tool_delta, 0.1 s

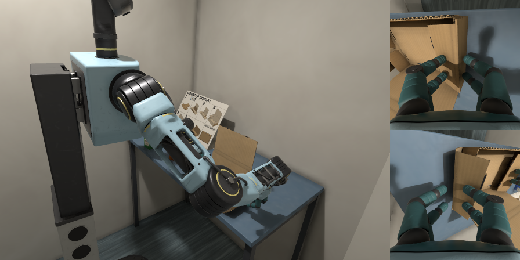R 240 576 726, -18 87 46, -63 -46 62, 27, tips 19 -22 131, 19 21 131, -19 22 131, -19 -22 131. L 56 602 945, 35 92 -18, -55 36 76, 29, tips 19 23 131, 19 -23 131, -19 -23 131, -19 23 131. Base. Camera 1457, 2 39 92, 100 -6 0

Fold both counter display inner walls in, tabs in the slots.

R501528522490500500501t500500500i500501500m500500500r500500500 L500501502500500500499t500499500i500501500m500501500r500500500 B500500500
